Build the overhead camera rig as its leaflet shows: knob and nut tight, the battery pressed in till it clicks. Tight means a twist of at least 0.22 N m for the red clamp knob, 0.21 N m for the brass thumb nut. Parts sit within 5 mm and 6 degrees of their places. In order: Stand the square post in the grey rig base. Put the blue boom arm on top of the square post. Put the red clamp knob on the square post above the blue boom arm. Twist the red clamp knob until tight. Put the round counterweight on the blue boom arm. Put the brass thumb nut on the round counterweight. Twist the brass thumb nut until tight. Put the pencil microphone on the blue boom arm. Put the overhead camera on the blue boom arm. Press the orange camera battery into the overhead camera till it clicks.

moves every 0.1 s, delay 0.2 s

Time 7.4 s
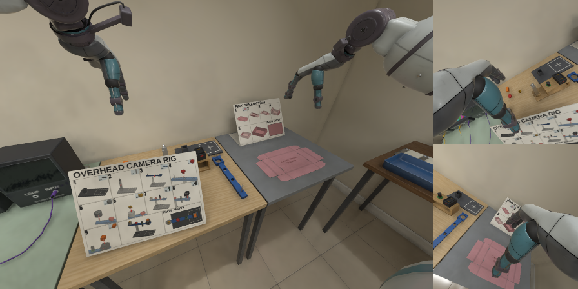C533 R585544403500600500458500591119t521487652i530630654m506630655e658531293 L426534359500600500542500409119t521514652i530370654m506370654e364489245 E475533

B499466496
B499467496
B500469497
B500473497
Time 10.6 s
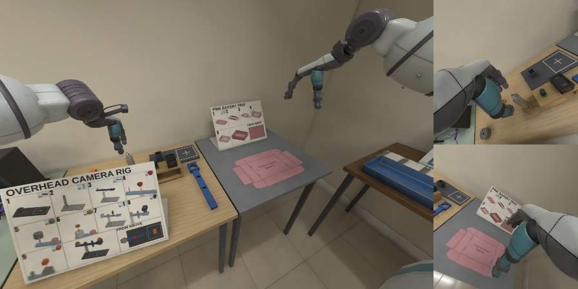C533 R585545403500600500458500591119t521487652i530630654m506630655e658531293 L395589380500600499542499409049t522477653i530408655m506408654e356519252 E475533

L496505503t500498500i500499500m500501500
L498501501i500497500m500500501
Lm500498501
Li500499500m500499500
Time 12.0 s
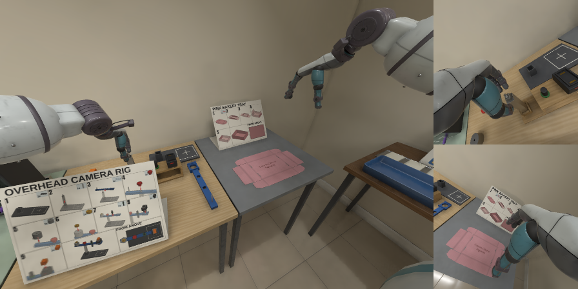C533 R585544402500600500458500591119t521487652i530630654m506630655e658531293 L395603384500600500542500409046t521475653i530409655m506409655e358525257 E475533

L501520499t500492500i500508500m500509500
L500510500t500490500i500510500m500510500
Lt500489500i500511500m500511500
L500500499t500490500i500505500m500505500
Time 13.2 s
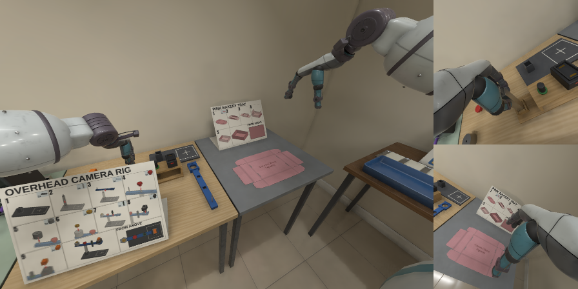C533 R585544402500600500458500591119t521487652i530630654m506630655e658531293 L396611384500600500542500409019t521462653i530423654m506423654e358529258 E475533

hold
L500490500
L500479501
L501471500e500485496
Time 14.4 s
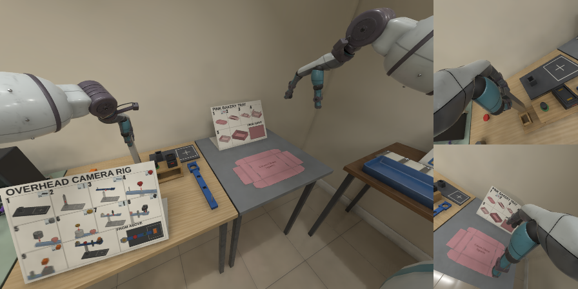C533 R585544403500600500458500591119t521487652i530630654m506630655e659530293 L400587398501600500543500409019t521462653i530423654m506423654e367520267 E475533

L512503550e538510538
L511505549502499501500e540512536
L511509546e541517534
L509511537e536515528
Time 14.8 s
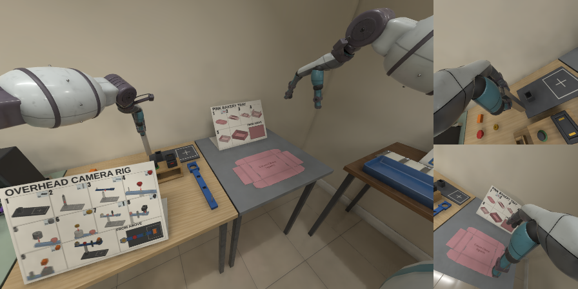C533 R585544403500600500458500591119t521487652i530630654m506630655e658530293 L405588420500600500544499410019t521462653i530423654m506423654e384524285 E475533

L505514526
L501513513502499501500
L499511503
L498506499
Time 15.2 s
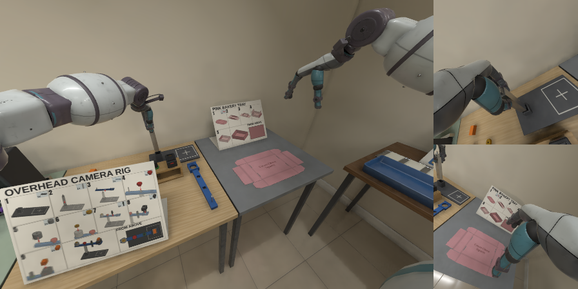C533 R585545402500600500458500591119t521487652i530630654m506630655e658530292 L407593431500600500544500410019t521462653i530423654m506423654e395529293 E475533

hold
L500501500
L501500501
hold
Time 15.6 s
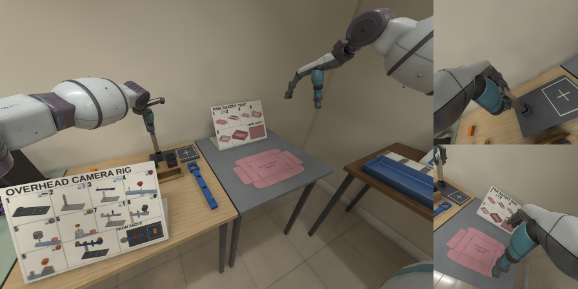C533 R585544403500600500458500591119t521487652i530630654m506630655e659531293 L407595432500600501545501410019t521462653i530423654m506423654e396531294 E475533

hold
hold
hold
hold
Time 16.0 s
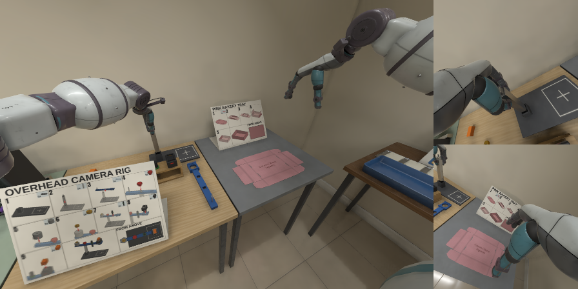C533 R585544403500600500458500591119t521487652i530630654m506630655e658531293 L407595432500600501544501410019t521462653i530423654m506423654e396531294 E475533

L499499499
hold
hold
L501500500
hold
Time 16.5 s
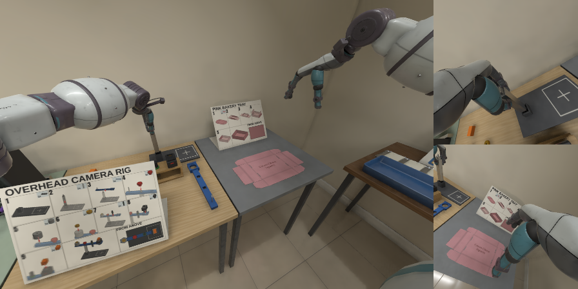C533 R585544403500600500458500591119t521487652i530630654m506630655e658531293 L407595431500600501545501410019t521462653i530423654m506423654e395531294 E475533

L501502500
L501505499
L501507499
L500507500500499499500t504476492
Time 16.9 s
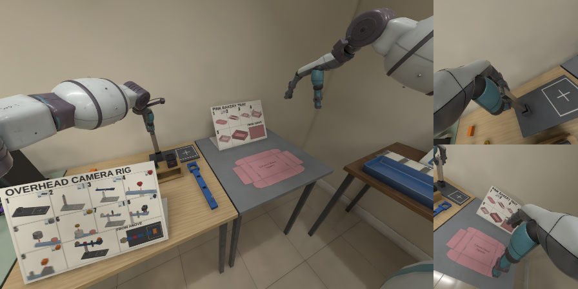C533 R585544403500600500458500591119t521487652i530630654m506630655e658531293 L407596431500600501544501410019t521462653i530423654m506423654e395531294 E475533

L501507500
L501507500
L501505500
hold
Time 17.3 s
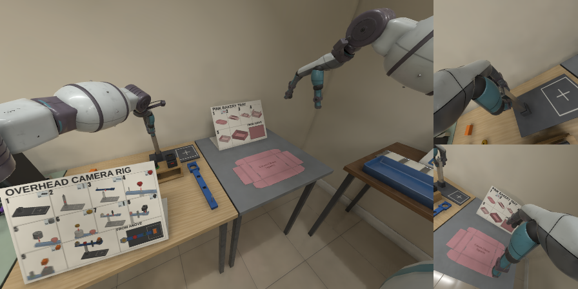C533 R585544403500600500458500591119t521487652i530630654m506630655e658531293 L408599431500600501545501411019t522462653i530423654m506423654e395533294 E475533

hold
hold
L500508499
L501516499
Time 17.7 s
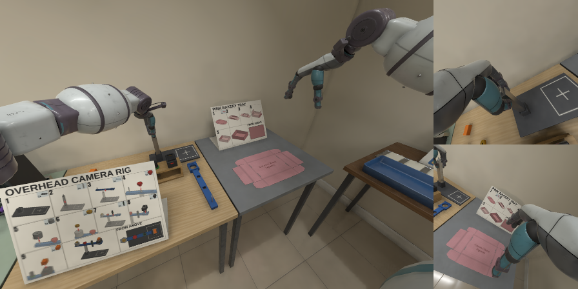C533 R585544403500600500458500591119t521487652i530630654m506630655e658531293 L408600431500600501545501411019t522462653i530423654m506423654e395534294 E475533

L501521500e501508501
L501518501e502506501
L501514500
L501510499
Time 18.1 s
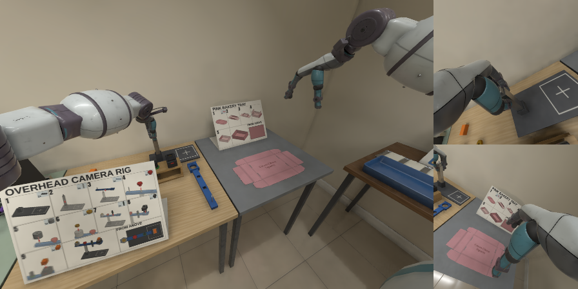C533 R585544402500600500458500591119t521487652i530630654m506630655e659531293 L408608431500600501545501411019t522462653i530423654m506423654e396537295 E475533

L501506499
hold
hold
L500501500t503482495i500512496m500506498
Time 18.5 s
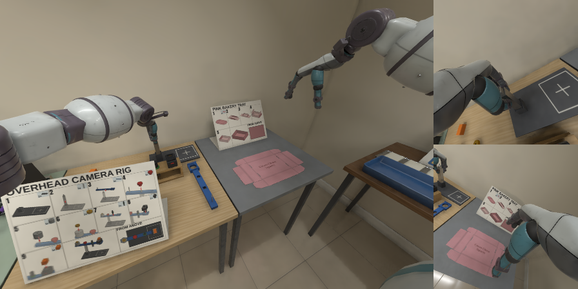C533 R585544403500600500458500591119t521487652i530630654m506630655e658531293 L408610431500600502545501411019t522462653i530423654m506423654e396538295 E475533

L500500500t501494499i500504499m500502500
Lt500501500i500499500m500499500
L499500500
Li500499500m500499500
L499498500t500500499i500499500m500499500
L500490500t500502500i500497500m500497500
L500481500t500507500i500493500m500492500
L500474499t500510501i500491500m500491500
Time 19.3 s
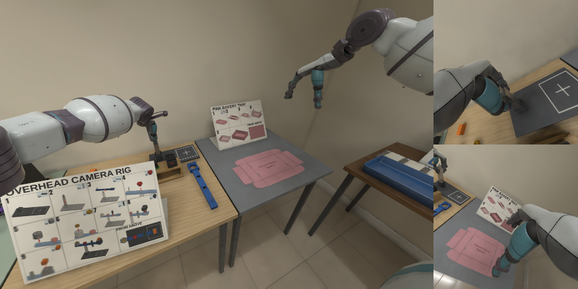C533 R585544403500600500458500591119t521487652i530630654m506630655e658531293 L408610431500600501545501411024t521465653i530420655m506420655e395538294 E475533

L500473498t500502500i500499500m500499500e499484499
L500472499t500501500i500499500m500499500e500483498
L500470501t500503500i500496500m500496500e502485500
L501470501500497500500t500508500i500491500m500491500e504484500
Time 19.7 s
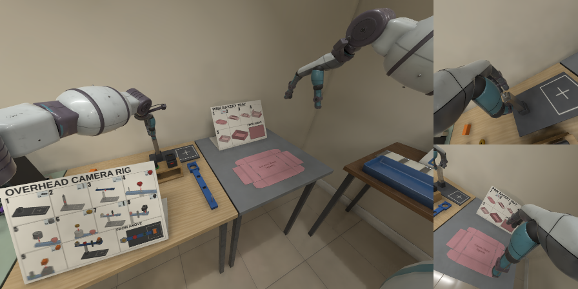C533 R585544403500600500458500591119t521487652i530630654m506630655e658531293 L408599431500600502545501411037t521471653i530414655m506414655e395531294 E475533

L504472498500493500500t500507500
L512478492500490500500
L521489486499488500500
L529500480499485501500
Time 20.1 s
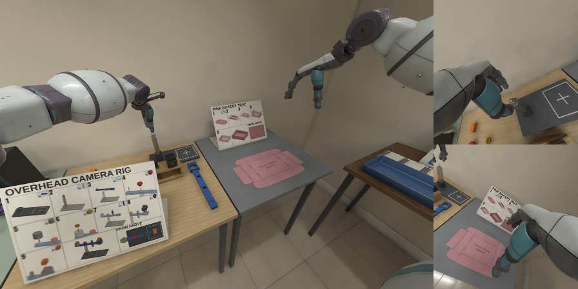C533 R585544403500600500458500591119t521487652i530630654m506630655e658531293 L409587430501600502551501414051t521477653i530406655m506406655e396524293 E475533

L534508476499483501500e508487502
L535514475499482500500e511491505
L533518476499481500500e514498508
L532519478499481500500e518499510
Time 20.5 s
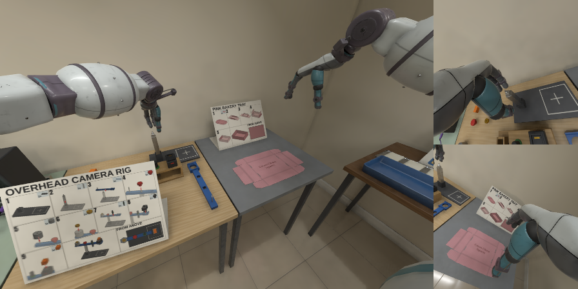C533 R585544403500600500458500591119t521487652i530630654m506630655e658531293 L422587421500600502570501428052t521478653i530406655m506406655e398520294 E475533

L532519479498481500500
L532518479498481500500
L531519478499481500500
L531520477499481500500
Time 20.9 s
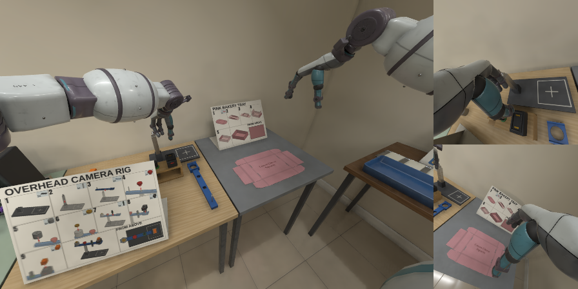C533 R585544402500600500458500591119t521487652i530630654m506630655e658530293 L436594412500600501587501451052t521478653i530406655m506406655e405520297 E475533

L530520478498481500500e523509511
L530521479498481500500e525511512
L528520479499481500500e523514512
L529520478499481500500e521519511
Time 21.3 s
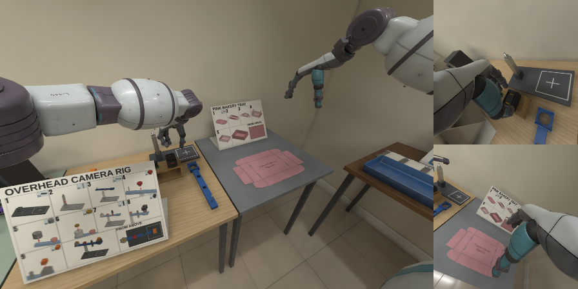C533 R585544403500600500458500591119t521487652i530630654m506630655e659530293 L448603402500600501597500477052t521478653i530406655m506406655e414524302 E475533

L532518478498481500500e519531510
L532519479498481500500e518545510
L532522480499481500500
L532523479499481500500
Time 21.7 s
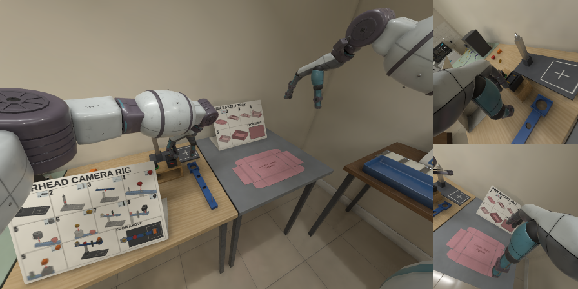C533 R585544403500600500458500591119t521487652i530630654m506630655e658531293 L461610393500600501600500505052t521478653i530406655m506406655e421537306 E475533

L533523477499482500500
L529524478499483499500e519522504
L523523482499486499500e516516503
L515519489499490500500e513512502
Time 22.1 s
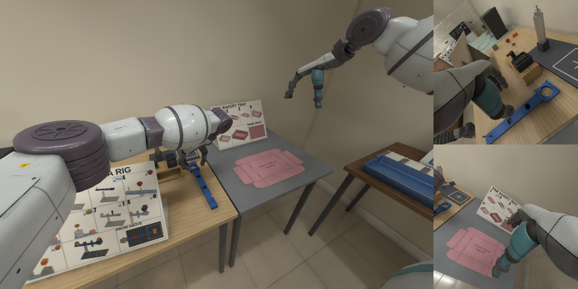C533 R585544402500600500458500591119t521487652i530630654m506630655e658530293 L475620383500600501595500532052t521478653i530406655m506406655e429548308 E475533

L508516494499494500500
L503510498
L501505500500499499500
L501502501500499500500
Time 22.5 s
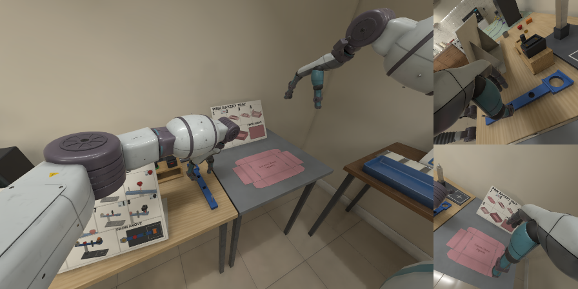C533 R585544402500600500458500591119t521487652i530630654m506630655e658531293 L480628379500600500590500544052t521478653i530406655m506406655e433552309 E475533

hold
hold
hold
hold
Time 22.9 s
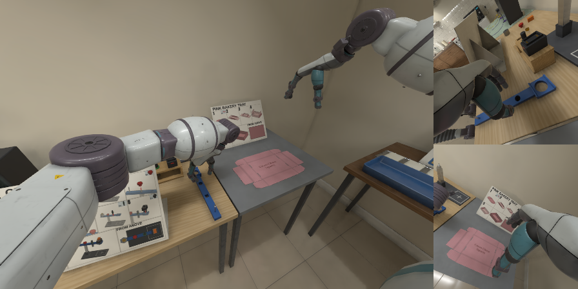C533 R585544403500600500458500591119t521487652i530630654m506630655e658531293 L481628380500600500589500545052t521478653i530406655m506406655e434553309 E475533

hold
L501502492
L502505484
L503507480
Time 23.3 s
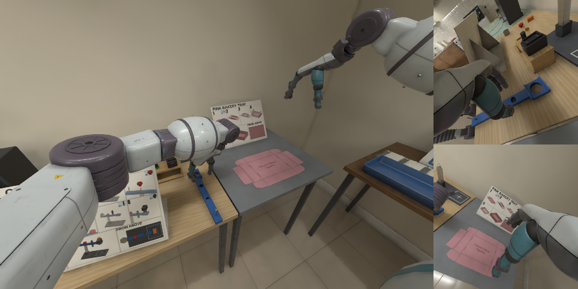C533 R585544403500600500458500591119t521487652i530630654m506630655e658531293 L481629378500600500589500545052t521478653i530406655m506406655e433553309 E475533

L504508479e489502497
L504507480
L503504484500501500500
L502503490
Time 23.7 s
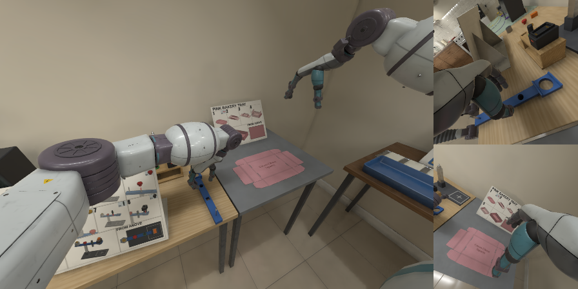C533 R585544403500600500458500591119t521487652i530630654m506630655e659531293 L483632370500600500589500545052t521478653i530406655m506406655e428555308 E475533

L501502496
hold
hold
hold
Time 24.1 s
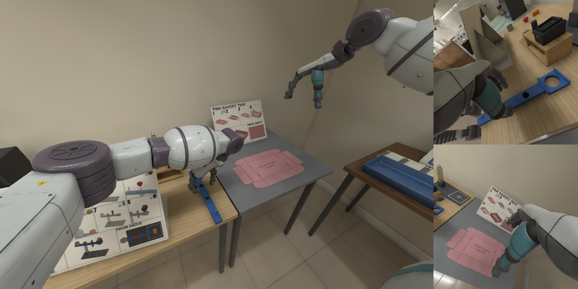C533 R585544403500600500458500591119t521487652i530630654m506630655e658531293 L483633367500600501590500544052t521478653i530406655m506406655e426556307 E475533

hold
L500508500
L500517501499500500500
L500522501
L500522501t500497500i500502500m500502500
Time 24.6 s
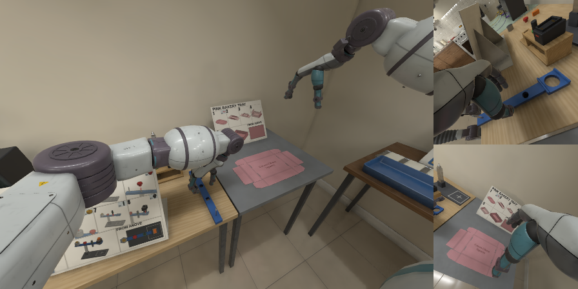C533 R585544403500600500458500591119t521487652i530630654m506630655e658531293 L483635367500600500590500544052t521478653i530406655m506406655e427558307 E475533

L500520501t500494500i500505500m500505500
L500516500t500491500i500509500m500509500
L500510500t500489500i500510500m500510500
Lt500490500i500511500m500511500
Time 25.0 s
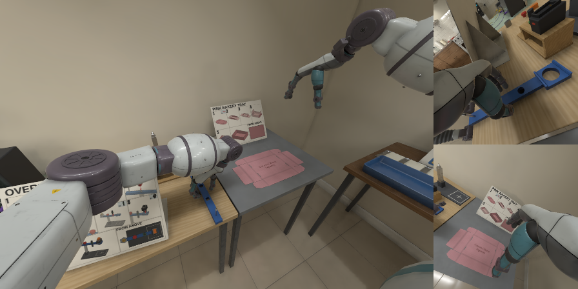C533 R585544403500600500458500591119t521487652i530630654m506630655e658531293 L483644367500600499590500544045t521474653i530409655m506409655e429563307 E475533

Lt500491500i500506500m500505500
Lt500502500i500501500m500501500
Lt501492498i500506498m500503498
Lt502483495i500512496m500507497
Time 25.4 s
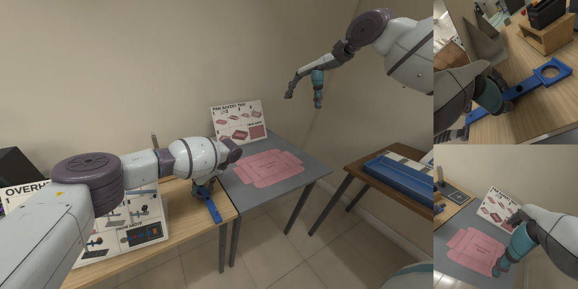C533 R585544403500600500458500591119t521487652i530630654m506630655e658531293 L483645367500600499590500544030t521467654i530417655m506417655e429563307 E475533

Lt502475492i500517495m500509497
hold
Lt502475492i499517495m500509497
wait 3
L500490500
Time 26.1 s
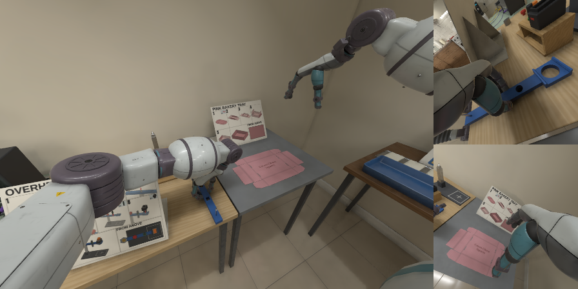C533 R585544403500600500458500591119t521487652i530630654m506630655e658531293 L483646367500600499590500544026t521466653i529419654m505419654e429563307 E475533

L499479500500501500500
L494465503500505500500
L490457506500511500500
L484456514500516500500
